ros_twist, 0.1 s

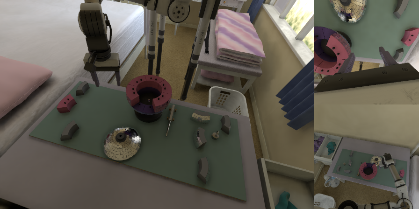R 683 -181 200, 0 0 -100, 36 -93 0, 72. Base. Camera 1069 97 604, -64 -12 -76, -26 96 7

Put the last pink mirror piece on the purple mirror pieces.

twist: {linear: {x: 0.027, y: -0.192, z: -0.056}, angular: {x: -0.04, y: 0.01, z: -0.32}}
gripper: {position: 0.072}
cmd_vel: {linear: {x: 0.000, y: 0.000}, angular: {z: 0.00}}
